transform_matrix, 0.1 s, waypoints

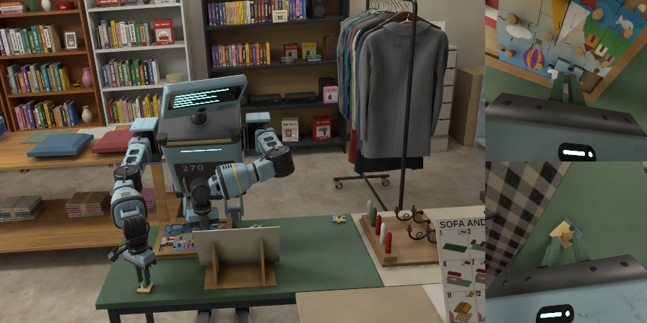R 704 -168 37, 0 0 -100, -62 -78 0, 26. L 486 22 49, 0 0 -100, -22 98 -1, 11. Base. Camera 1976 233 962, -93 -3 -38, -1 100 -6
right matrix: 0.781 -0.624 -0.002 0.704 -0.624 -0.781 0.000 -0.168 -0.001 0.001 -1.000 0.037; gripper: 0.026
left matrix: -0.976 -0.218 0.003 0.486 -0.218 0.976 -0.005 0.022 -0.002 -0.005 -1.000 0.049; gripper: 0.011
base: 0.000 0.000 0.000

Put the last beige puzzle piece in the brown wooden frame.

right matrix: 0.787 -0.616 -0.004 0.704 -0.616 -0.787 0.001 -0.168 -0.004 0.001 -1.000 0.023
left matrix: -0.976 -0.216 0.001 0.486 -0.216 0.976 0.002 0.022 -0.002 0.002 -1.000 0.040; gripper: 0.000
